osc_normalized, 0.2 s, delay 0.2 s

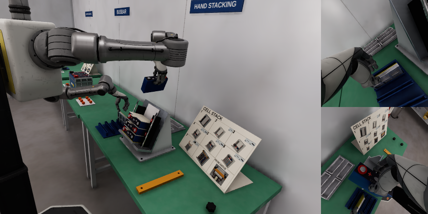R 641 -198 410, 16 51 -85, -23 -81 -53, 33, tips 15 27 134, 24 76 135, 7 77 135, -11 76 131. L 597 63 140, 0 0 -100, -95 30 0, 25, tips 15 -30 134, 25 -71 135, 7 -71 135, -11 -72 132. Base. Camera -228 -895 682, 74 56 -38, 62 -78 7

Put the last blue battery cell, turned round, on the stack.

[-0.162, 0.005, -0.030, 0.034, -0.017, -0.220, 0.65, 0.000, 0.000, 0.000, 0.000, 0.000, 0.000, 0.000, 0.000, 0.000, 0.000, 0.000, 0.000, 0.000, 0.000, 0.000, 0.000, 0.000, 0.000, 0.51, 0.000, 0.000, 0.000, 0.000, 0.000, 0.000, 0.000, 0.000, 0.000, 0.000, 0.000, 0.000, 0.000, 0.000, 0.000]
